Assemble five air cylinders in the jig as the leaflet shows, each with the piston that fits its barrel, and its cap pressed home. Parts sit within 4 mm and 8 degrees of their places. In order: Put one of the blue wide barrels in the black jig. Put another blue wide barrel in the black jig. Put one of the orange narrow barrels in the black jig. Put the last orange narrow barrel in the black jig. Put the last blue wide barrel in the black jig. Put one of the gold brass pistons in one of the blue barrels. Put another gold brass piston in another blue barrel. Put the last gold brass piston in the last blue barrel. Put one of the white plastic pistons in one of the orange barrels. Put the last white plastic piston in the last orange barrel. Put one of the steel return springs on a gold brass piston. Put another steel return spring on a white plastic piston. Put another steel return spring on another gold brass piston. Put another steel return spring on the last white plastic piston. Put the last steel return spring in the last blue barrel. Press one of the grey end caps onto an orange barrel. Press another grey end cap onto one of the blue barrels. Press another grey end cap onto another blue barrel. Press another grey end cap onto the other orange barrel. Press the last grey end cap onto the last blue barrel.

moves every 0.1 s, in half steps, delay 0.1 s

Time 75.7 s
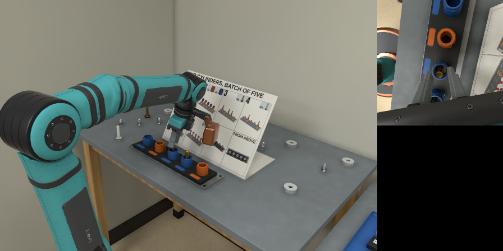C526 R489650517475596510538500593028

R463466561496504489500
R449478586494504485500
R439484603494504483500
R436488609493504483500
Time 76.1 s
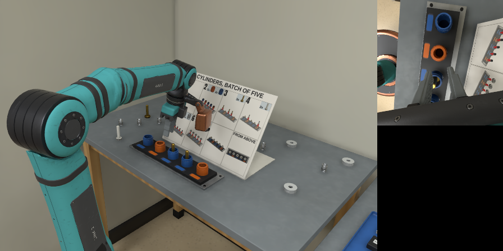C526 R483644527481598508540500592028

R433490612493504483500
R432490613493504483500
R431490613493504483500
R430492609493506484500
